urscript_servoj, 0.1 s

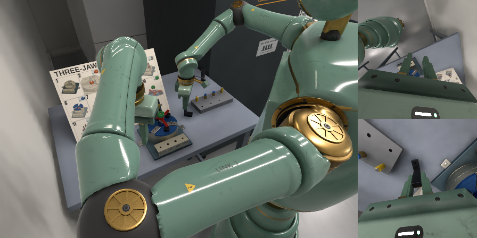R joints 101 32 -121 100 -111 73 -148, 459 -163 61, 0 0 -100, -26 96 0, 19. L joints 109 59 -90 118 144 -121 28, 400 262 277, -1 0 -100, 96 28 -1, 28. Torso joints 368. Base. Camera 136 562 685, 33 -67 -67, -90 -44 0
servoj([1.7566, 0.5501, -2.1106, 1.7421, -1.9294, 1.2687, -2.5872]) # right
rq_move(210) # right
servoj([1.9102, 1.0327, -1.5642, 2.0646, 2.5162, -2.1095, 0.4818]) # left
rq_move(189) # left
set_torso([0.368])
set_base([0.000, 0.000, 0.0000])

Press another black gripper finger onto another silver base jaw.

servoj([1.7822, 0.5579, -2.1053, 1.7586, -1.9185, 1.2871, -2.5939]) # right
rq_move(254) # right
servoj([1.9108, 1.0334, -1.5641, 2.0657, 2.5166, -2.1095, 0.4824]) # left
set_base([0.000, 0.000, 0.0003])
